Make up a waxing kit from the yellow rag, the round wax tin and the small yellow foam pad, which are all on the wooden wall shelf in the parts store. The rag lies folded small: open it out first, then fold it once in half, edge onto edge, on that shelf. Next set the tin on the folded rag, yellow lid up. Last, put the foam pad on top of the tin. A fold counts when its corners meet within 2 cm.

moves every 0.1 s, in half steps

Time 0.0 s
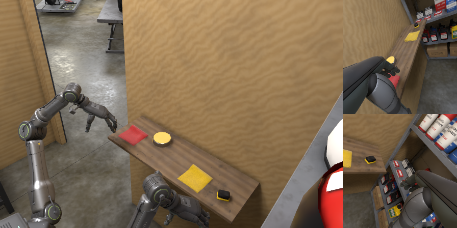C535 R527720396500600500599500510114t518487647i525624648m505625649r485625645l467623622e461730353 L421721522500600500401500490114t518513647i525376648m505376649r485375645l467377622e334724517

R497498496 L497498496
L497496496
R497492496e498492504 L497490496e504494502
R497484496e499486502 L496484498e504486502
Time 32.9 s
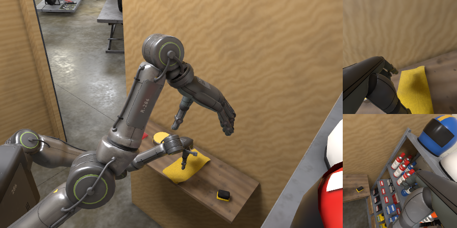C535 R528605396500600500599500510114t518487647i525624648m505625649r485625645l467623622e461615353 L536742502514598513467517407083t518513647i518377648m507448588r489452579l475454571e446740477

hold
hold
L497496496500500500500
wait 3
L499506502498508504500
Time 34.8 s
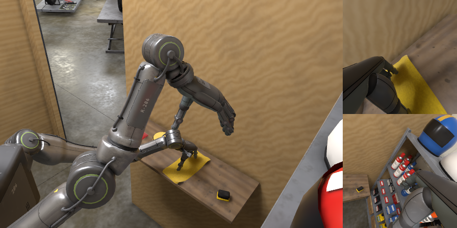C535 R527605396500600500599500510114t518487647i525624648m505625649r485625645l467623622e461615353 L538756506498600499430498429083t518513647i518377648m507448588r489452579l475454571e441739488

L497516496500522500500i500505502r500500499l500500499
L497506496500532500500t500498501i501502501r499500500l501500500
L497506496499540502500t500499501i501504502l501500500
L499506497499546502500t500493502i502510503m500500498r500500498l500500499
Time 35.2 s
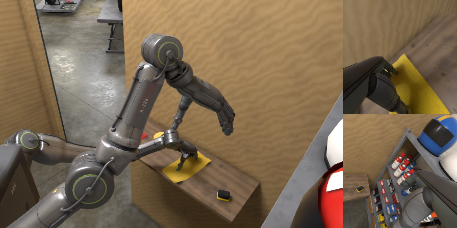C535 R527605396500600500599500510114t518487647i525624648m505625649r485625645l467623622e461615353 L538758505499600500422499437078t518509648i516379648m507448588r488452579l475454571e438740490

L499506497499548502500t499488503i501515504m500500496r500500496l500500497
L497506496497550501500t500485503i502517503
L497508496496550503500t500490502i502512502m500500496r500500496l501499497
L496510498496550503500t500492501i502509501m500500496r500500497l501499497
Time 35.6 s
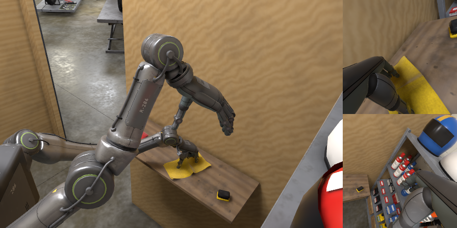C535 R527605396500600500599500510114t518487647i525624648m505625649r485625645l467623622e461615353 L538758505499600500408500462061t519498651i517392651m507448584r488452574l475453567e436739496

L497510496498550504500t499496500m500500496r500500497l501499497
L496510498499550502500t498501500i501500500m500500496r500499497l500499497
L496510495499550502500t498504499i501497500m500500496r500499497
L496510495499550502500t498506498i501495499r500499497l500499498
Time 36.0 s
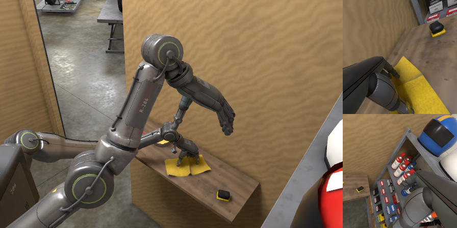C535 R527605396500600500599500510114t518487647i525624648m505625649r485625645l467623622e461615353 L538758505499600501401499484058t519497651i517393651m507448579r488452571l475452564e434737500

L496510495501550503500t499506498i502495499m500500499r500498498
L497510496502550501500t499506499i501496499m500500502r500499501l500500501
L497508496502550501500m500500504r500500503l500501503
L497508496504550502500i502499500m500500505r500501504
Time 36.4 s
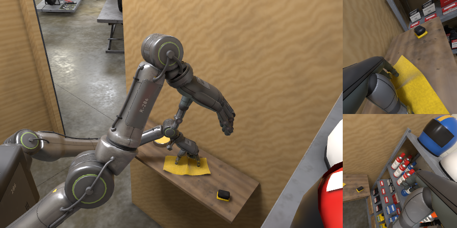C535 R527605396500600500599500510114t518487647i525624648m505625649r485625645l467623622e461615353 L538758505500600502401500511069t519504649i516387650m507448578r489450570l474451563e434734503

L496508495504550500500t499500499i502499500m500500504r500501503l501501503
L496508495504550500500t499500499m500500503r500501503l501501503
L496508495504550500500m500500503
L496506495504550500500r499500502l500500502
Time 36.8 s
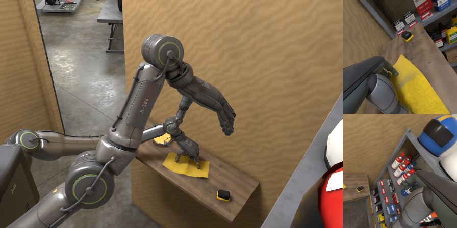C535 R527605396500600500599500510114t518487647i525624648m505625649r485625645l467623622e461615353 L538758505501600504407500536072t519506648i516384649m507448583r489452574l475453568e436731504

L496506495504550500500m500500502
L496506495504550500500r500500502l500500501
L496506495504548500500m500500501
L496506495504542500500
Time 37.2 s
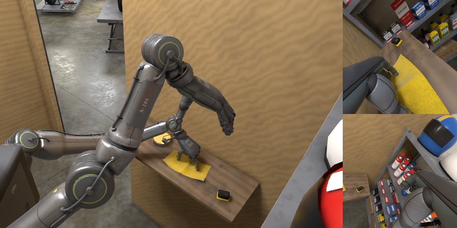C535 R527605396500600500599500510114t518487647i525624648m505625649r485625645l467623622e461615353 L539758505504600506421500562072t519506648i516384649m507448586r488452577l474453569e439726504

L495506497504536500500m500500501
L495506497504524502500i502500500l500500501
Lt499498500m500500502r500500502l500500502
hold
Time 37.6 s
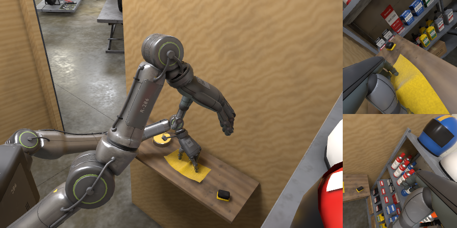C535 R527605396500600500599500510114t518487647i525624648m505625649r485625645l467623622e461615353 L539758505506600507431499573073t519506648i516383649m507448587r488452578l474453570e441723503

hold
Lt499497500i502503501
Lt499495501i501506501r500500499l501500499
Lt500491501i502510502m500500496r500500497l501500497
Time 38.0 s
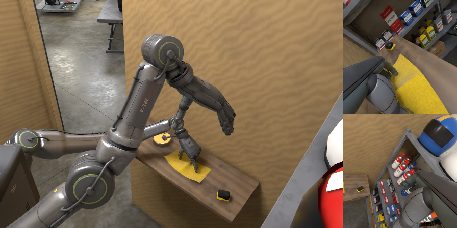C535 R527605396500600500599500510114t518487647i525624648m505625649r485625645l467623622e461615353 L539758505506600507432499573070t518504648i516383649m507448588r488452579l474453571e441723503

Lt500492501r500500496
Lt500493501i501510502m500500496r500500496l501500497
Li501508501m500500496r500500497l501500497
Lt500498500i501506501m500500496r500500497
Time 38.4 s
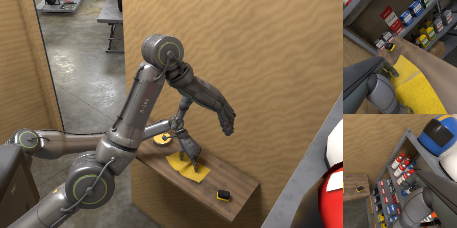C535 R527605395500600500599500510114t518487647i525624648m505625649r485625645l467623622e461615353 L539758504506600507432500573061t518497649i516388650m507448584r489452574l475453567e441723503

Lt500499500m500500496r500500497l500500497
Lt501500500i501503501r499499497l500499498
Lt500501500i501503500m500500499r499498499
Lt500502500i501502500m500500502l500500501
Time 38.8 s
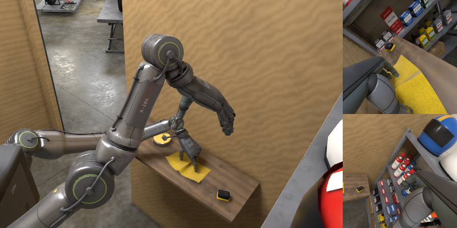C535 R527605396500600500599500510114t518487647i525624648m505625649r485625645l467623622e461615353 L539758504506600506432500573061t518497649i516388649m507448579r488451571l475452564e441723503

Lm500500503r500500502l500500502
Lt500502499m500500503r500500503
Lt500502499i501502500m500500503r500501503l501501502
L496498498500500500500l501501502
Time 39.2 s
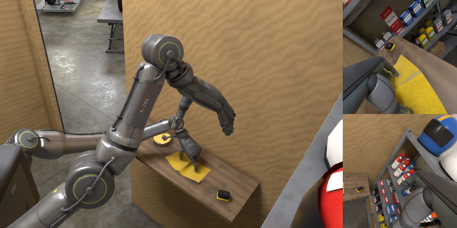C535 R527605396500600500599500510114t518487647i525624648m505625649r485625645l467623622e461615353 L539758504506600507432499573063t517498648i516387649m507448583r488451574l474453566e441723503

Lt501500500i501503500m500500502r500500502
Li501504501l500500501
Lt500499500m500500501r500500501l500500501
Lt500498500
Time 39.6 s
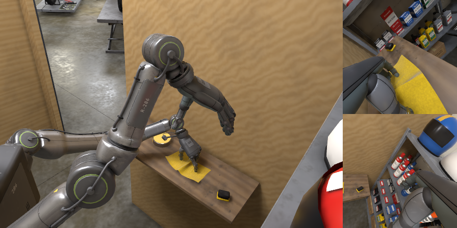C535 R527605396500600500599500510114t518487647i525624648m505625649r485625645l467623622e461615353 L539758504507600506432500573062t518498648i517389649m507448585r488452576l474453568e441723503

L496496495500500500500m500500501
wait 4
Lt500501500r500500501
Lt500503500i501498500m500500501r500500502l501500501
Lt500506500i501495500m500500503r500500502l500500502
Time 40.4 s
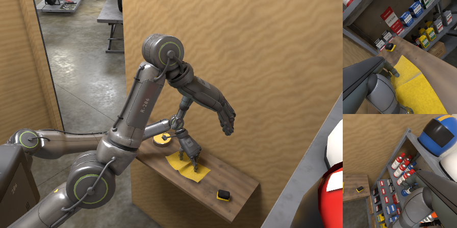C535 R527605396500600500599500510114t518487647i525624648m505625649r485625645l467623622e461615353 L539758504507600506432500573062t518499648i518389650m507448586r488452577l475453569e441723503

Lr500500502l500500502
Li500496499
hold
Lt500502500i500496499
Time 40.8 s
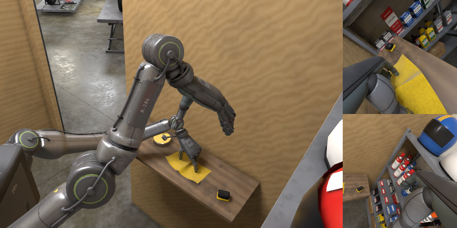C535 R527605396500600500599500510114t518487647i525624648m505625649r485625645l467623622e461615353 L539758504506600506432500573069t518503648i518385649m507448588r488452578l474453571e441723503

Li500498500
hold
Li500502501
Lt500502500i500499500
Li500499500
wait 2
L496482498504500502500
